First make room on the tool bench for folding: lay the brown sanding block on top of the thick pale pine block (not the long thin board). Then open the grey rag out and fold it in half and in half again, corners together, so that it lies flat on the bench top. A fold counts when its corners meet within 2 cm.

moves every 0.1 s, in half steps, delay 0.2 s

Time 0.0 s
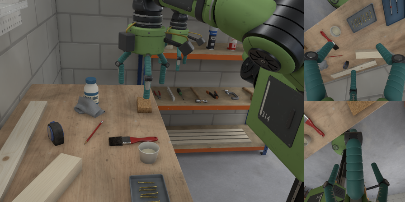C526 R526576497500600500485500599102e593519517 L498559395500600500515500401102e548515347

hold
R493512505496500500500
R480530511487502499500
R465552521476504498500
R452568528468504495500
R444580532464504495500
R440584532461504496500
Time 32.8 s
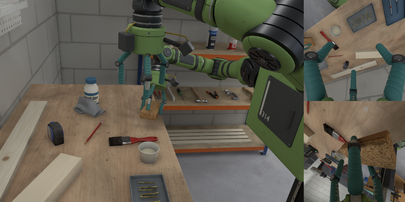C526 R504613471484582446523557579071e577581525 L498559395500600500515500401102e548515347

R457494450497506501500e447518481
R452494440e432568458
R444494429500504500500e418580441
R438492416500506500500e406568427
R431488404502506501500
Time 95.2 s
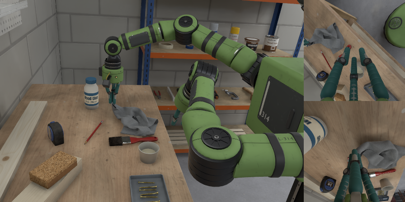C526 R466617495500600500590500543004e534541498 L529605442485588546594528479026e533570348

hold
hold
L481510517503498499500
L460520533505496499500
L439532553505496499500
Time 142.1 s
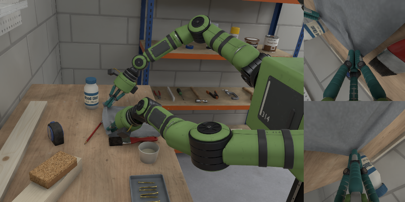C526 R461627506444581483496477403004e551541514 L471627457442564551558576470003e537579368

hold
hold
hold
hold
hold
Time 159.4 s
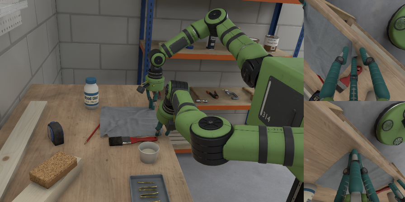C526 R509631516500600500599500489005e567535520 L518629462488590541594524476033e537576370

L492500518
L494502518
L504502509
L512502503
L517502494
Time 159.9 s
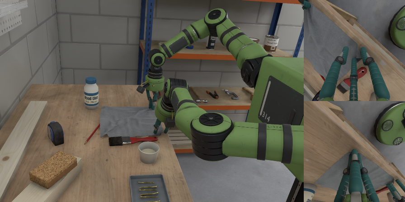C526 R509631516500600500599500489005e567535520 L517628466487590542594525475034e538576373

L518502492
L516500493
L512502495
hold
hold
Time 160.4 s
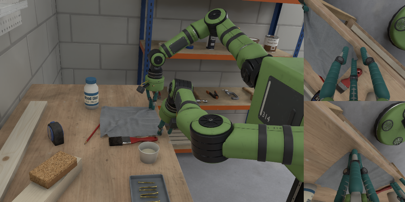C526 R509631516500600500599500489005e567535520 L521629464487590542594525476034e537576371

hold
hold
L499500502
hold
L498500503
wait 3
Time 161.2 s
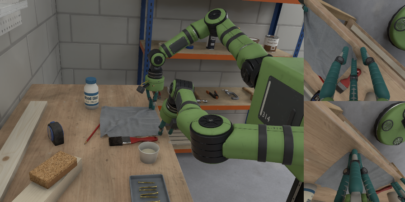C526 R509631516500600500599500489005e567535520 L521629464487590542594525476034e537576371

L500504500
L498508499501498498500
hold
L497508501
L498508499498500499500
hold
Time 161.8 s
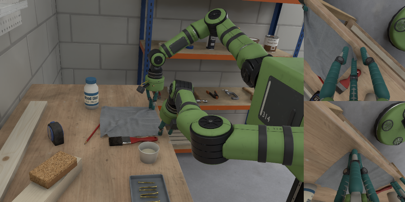C526 R509631516500600500599500489005e567535520 L521629464487590542594525476033e537577371

hold
L500506500498500499466
hold
hold
hold
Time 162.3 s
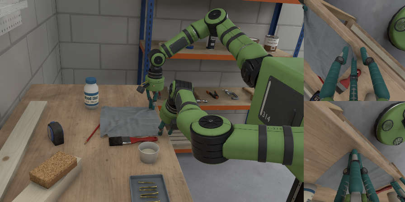C526 R509631516500600500599500489005e567535520 L521630464487590541594524476021e537577371

L499502502
hold
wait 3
R500488500 L497484501502500501500
R500470500 L497468501503500499500
R500450500 L498450499504498500500
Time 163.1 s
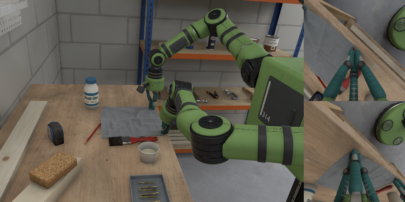C526 R509631516500600500599500489005e567535520 L521630464487590542594524476003e537577371

R503442499498500499500 L501444498504498500500
R503458499 L503458499
R501480498
hold
hold
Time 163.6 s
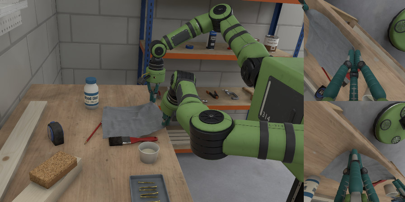C526 R510621515500600500599500489005e570530519 L521620464486589544594525478004e536572370

hold
hold
hold
L501500498
hold
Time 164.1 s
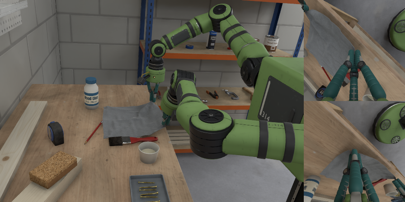C526 R509621515500600500599500489005e570530519 L521620464487589544594525478004e536572370

hold
L501500498
hold
hold
hold
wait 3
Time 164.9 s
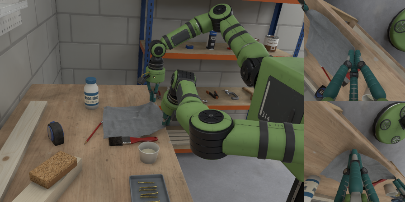C526 R509622515500600500599500489005e570530519 L521620464487589544594525478004e536572369

R508478502500500504500 L508478502503498499500
R519454504499500506500 L517456503
R529428505497500510500 L526430503505498499500
R536418505496500511500 L531420502505498499500
R536412505496500511500 L530414504507498500500
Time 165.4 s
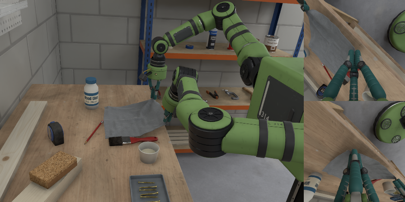C526 R512615516497600499599503489005e576526519 L523614464487588545595525479004e536569369

R536412505496500511500 L530414504507496500500
R535412507496500511500e578462478 L529414505507496500500
R535412507496500511500 L529414505507498500500
R536410505496500511500 L532412505509500501500
R536412505496500511500e579506495 L534412506511500502500
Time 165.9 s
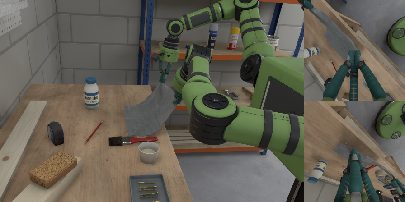C526 R520595517486599496598513489005e594517515 L530594465486586550595526483004e535560368

R538414506496500511500e577528507 L532414505512498500500
R535416507496500511500e568542514 L530418504512498500500
R531426506497500510500e551538511 L525428505509498501500e505452496
R525440505e535524507 L521442503506500501500e508454493
R514464504498500503500e518510501 L512464503504500500500
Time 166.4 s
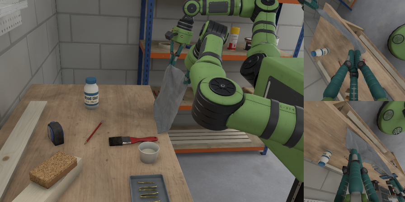C526 R528575518477597493597522488005e611521515 L537575466485581557595528486004e536551368

hold
hold
hold
R500500500
hold
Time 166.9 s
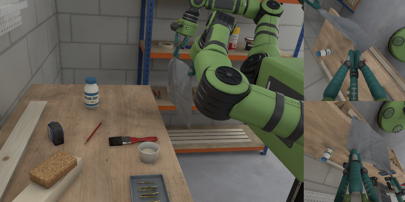C526 R530571519475597492596523488005e613523515 L539570466485580558595528487004e536547368

hold
hold
hold
hold
hold
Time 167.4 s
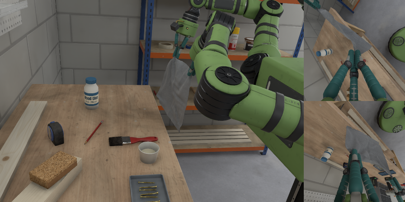C526 R530571519475597492596524488005e614523515 L539570466485580558595528487004e536547368

hold
hold
hold
hold
hold
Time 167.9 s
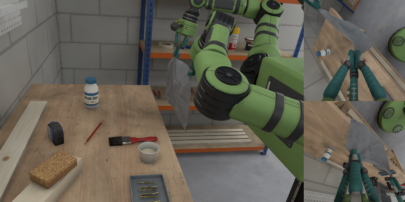C526 R530571519475597492596524488005e614523515 L539570466485580558595528487004e536547368

hold
hold
hold
hold
hold
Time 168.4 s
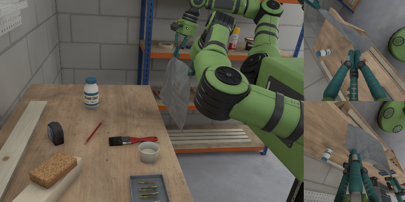C526 R530571519475597492596524488005e613523515 L539570466485580558595528487004e536547368

hold
hold
hold
hold
hold
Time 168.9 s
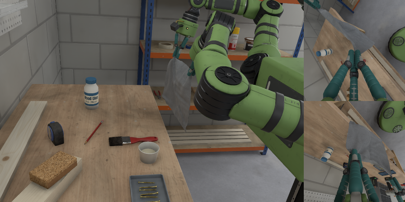C526 R530571519475597492596524488005e613523515 L539570466485580558595528487003e536547368

hold
hold
hold
hold
hold
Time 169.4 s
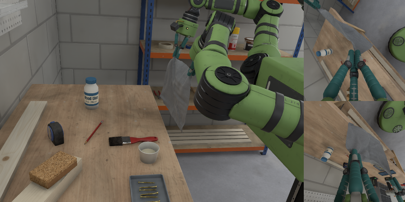C526 R530571519475597492596524488005e613523515 L539570466485580558595528487003e536547368

hold
hold
hold
hold
hold
hold
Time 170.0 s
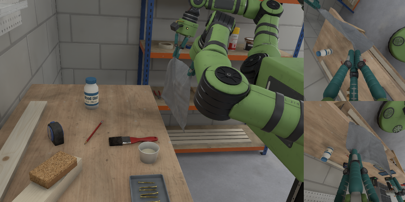C526 R530571519475597492596524488005e613523515 L539570466485580558595528487004e536547368

hold
hold
hold
hold
R498504499 L500504500
R494528499501500498500 L496528500498500499500
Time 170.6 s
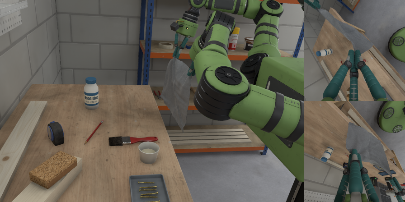C526 R530571519475597492596524488005e613523515 L539570466485580558595528487004e536547368

R488558497503498495500 L489556498496500500500
R479586497502498492500 L479586497492500498500
R466598494502500492500 L468598495489500498500
R453590494503500495500 L453590494492500502500
R443572490504500498500 L442572492493498508500
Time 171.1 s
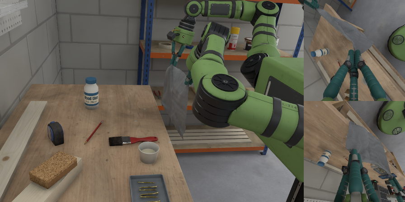C526 R527584518479598493597520489005e608525518 L536584466485582555595527485004e535553367

R433552489504500500500 L433552489497496512500
R426540487 L426540487498496515500
R420534486505500503500 L423536485498496515500
R420534486 L420534486498494515500
R420536486504500505500 L420536486498494515500
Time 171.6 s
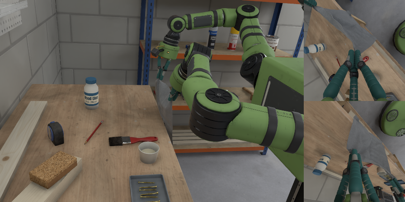C526 R512596516481598495598519489005e592531523 L521596464477582552593534487003e534559365

R422538487503500506500 L420538486500496516500
R423540485502500508500 L422540487500496516500
R425540486502502508500e441562505 L425542486499496513500
R431538488502502508500e446538497 L428538488499496513500
R438534492502502508500e448500486 L434538490500496512500
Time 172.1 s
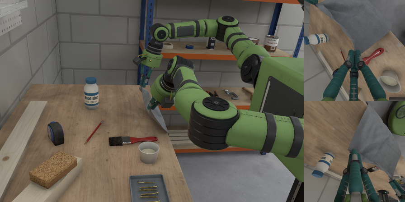C526 R494605513477597498597522490005e576544526 L503605461466580550589545489003e534563363

R437534489502500508500 L435536488502496513500
R432534486502500508500 L432538486501496514500
R426538485502498508500 L427540486501496514500
R423540485501498510500 L422542487501496514500
R423542485501498510500 L422544487501496514500
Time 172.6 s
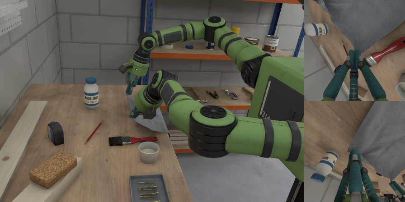C526 R480614510473596500596527489004e562541520 L487614458457576549584553492003e534568364

R426542485501500510500 L424544488500496516500
R430536485502500508500 L431540488501496514500
R438532487502500508500 L439534490499496513500
R453522489 L454524492499498509500
R474512492
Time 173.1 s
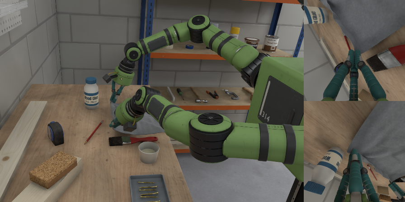C526 R464623508467595501594532489004e547542511 L470623455448570548578562495003e536574369

hold
hold
hold
L500500500
hold
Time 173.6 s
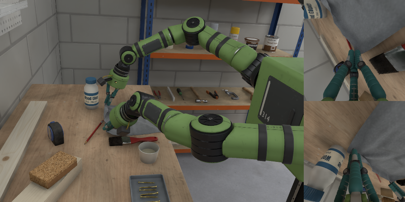C526 R461625507466594501593534490004e544543510 L468625455446569547577564495003e537575370

hold
hold
R500500500
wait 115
R516480505500498496500 L520482505503500499500
R532460512501496491500 L541464512504500498500
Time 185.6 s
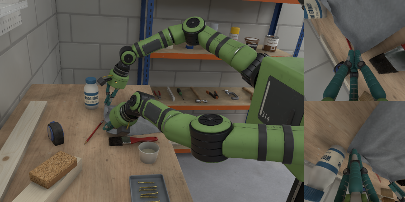C526 R460625507466594501593534490004e544543510 L467625455446569547577564495003e537575370

R552444518501494487500e541472521 L568448518504500498500
R564442521500492484500 L584446523505500496500
R572452523501492482500 L593454526506502497500
R576464525502492480500 L598466527507502495500
R577484526502492480500 L601486529507502495500
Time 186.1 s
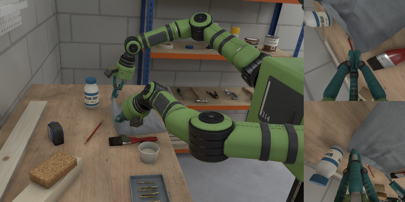C526 R471614511474597500596526494004e553538514 L482615459447569550578562497003e535570364

R579502527500492479500 L601502529508502493500
R580522525500492479500 L601522529507502495500
R576536525500492479500 L597536528506502494500
R568546523502492480500 L587544525505502496500
R558550520501492482500 L575546522505502496500
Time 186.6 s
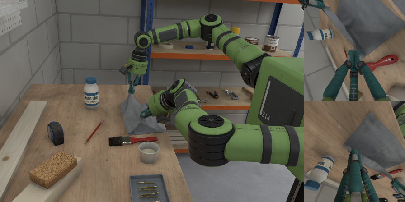C526 R489615516489599499599511500004e563542521 L505616465451567555580559499003e535574364

R547552515501494487500 L562546517505500496500
R537552512501496491500 L549546515504500498500
R529548510501496494500 L538542510504500498500
R521542508500498496500 L530536508
R514526504 L519524504
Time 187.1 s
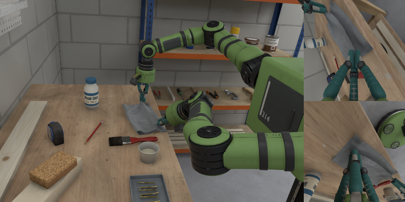C526 R499626520498600500600502505004e567548524 L518626469452567557582558501003e538582367

R506512501501500498500
hold
R500500500
hold
hold
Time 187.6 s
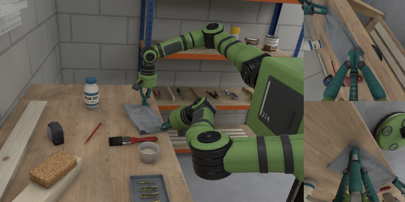C526 R501630520500600500600500506004e567549524 L521629469453567558582557501003e538584367

hold
hold
L497500501
hold
hold
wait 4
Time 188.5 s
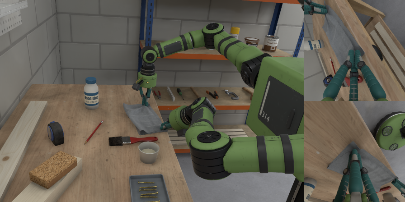C526 R501630520500600500600500505004e567549524 L520629470453567558582557501003e538584367

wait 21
L500498500
R504500505 L503494502
R508502507 L505492503
hold
L503496502
hold
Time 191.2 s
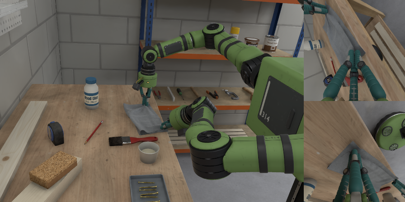C526 R502630521500600500600500505004e568550525 L521628470453567558582557501003e538584368

hold
hold
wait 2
R500500500500500500524 L500500500500500500518
hold
hold
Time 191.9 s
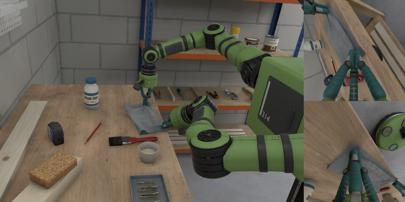C526 R502630521500600500600500505005e568550525 L521628470453567558582557501004e538584368

hold
R501500503
R501500505 L502498497
R504498509 L507498492
R503490511 L512496486
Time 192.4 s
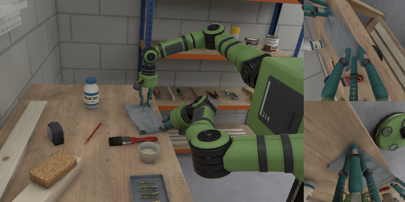C526 R502630521500600500600500505029e568550525 L521628470453567558582557501022e538584368

R501484510 L521496480
R498480508 L526494476
R497480505 L528490472498502499500
R496478502 L528480468497504498500
R493476500 L527466460493506496500
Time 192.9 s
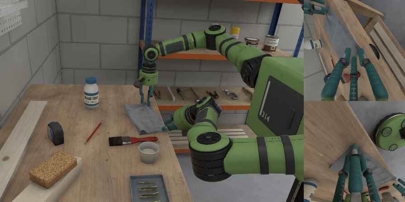C526 R502627523500600500600500506029e569550525 L525627466453567558582557501022e537584364

R489472498 L533450450490510494500
R486468496 L538438439485512494500
R485464494 L544428428483516493500
R482464492 L537426420480516491500
R480472491 L516436408476516489500
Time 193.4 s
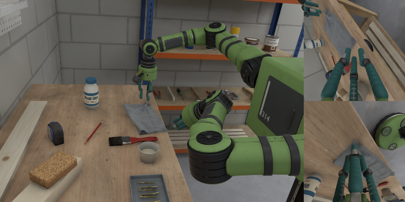C526 R500621523500600500600500505029e568547524 L533617455459572556584554492022e534575355

R479482488 L495448398470516487500
R477488487 L478456390469516486500
R478490485 L475458388469516486500
R478490485 L473458387469516486500
R480490486 L475460388470516485500
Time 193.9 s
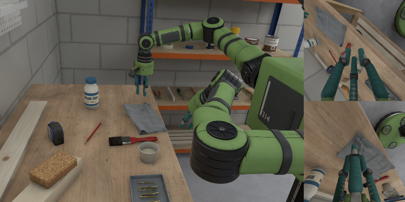C526 R496616521500600500600500506029e563542521 L534604433472585545586543471022e533561338

R481492489 L475462395471514486500
R481492489 L478466406475514488500
R484494491 L480472426478510490500
R490496494 L487480446483508493500
L492490470
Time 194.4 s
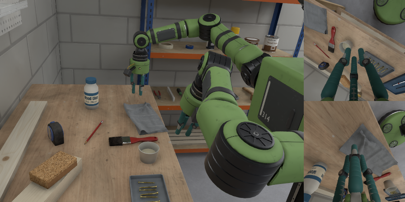C526 R491614518500600500600500505029e559539518 L528596410485595528585527454021e537553324

hold
R500500500
hold
hold
R503510499500492500491
R505522499500482500500
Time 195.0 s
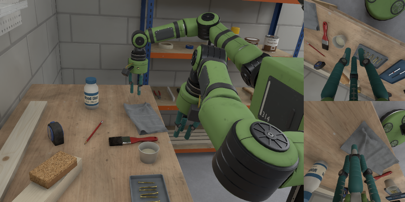C526 R490613517500600500600500505029e558539518 L527594404488597523584522451021e537552323

R508532498500476500500
R508534498500474500500
R507534500500474500500
R507534500500474500500
R508532498500474500500
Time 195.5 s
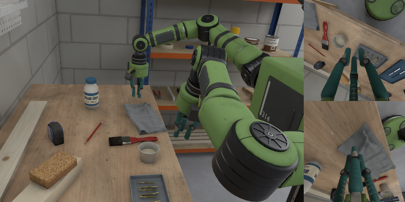C526 R492619517500600500598500520020e558541519 L527594404488597523584522451021e537552323

R510530499500476500500
R511530502500484500500
R513530505500492500500
R517528507
R518522508
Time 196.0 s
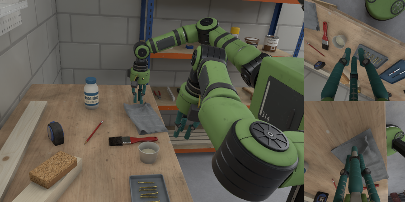C526 R494626517500600500593500537020e559545520 L527594404488597523584522451021e537552323

R518512508
R519504511
R519502511
R518502508
R518500508
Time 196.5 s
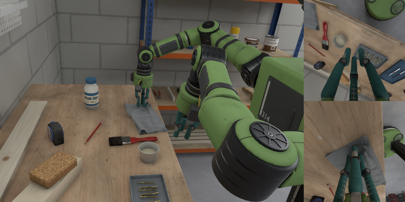C526 R498630519500600500593500537020e564548523 L527594404488597523584522451022e537552323

R518500508
R520500509
R520500509
R520500509e525516510
R518500508e519508507
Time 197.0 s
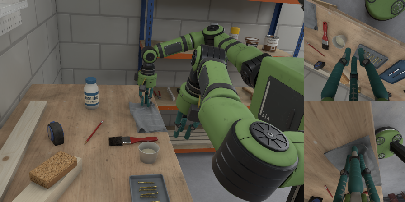C526 R502630521500600500593500537020e570553526 L527594404488597523584522451022e537552323

R518500508e512490503
R518500508e511486502 L500498500
R520498509e512476500
R519496511e508470498
R521486512e509462496
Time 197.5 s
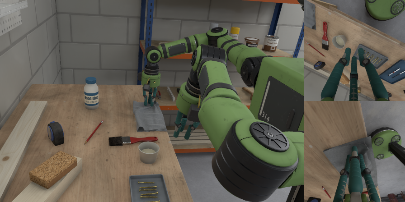C526 R506630523500600500593500537020e573551527 L527594404488597523584522451021e537552323

R519476515
R512464523
R503456534
R498454540
R495460536
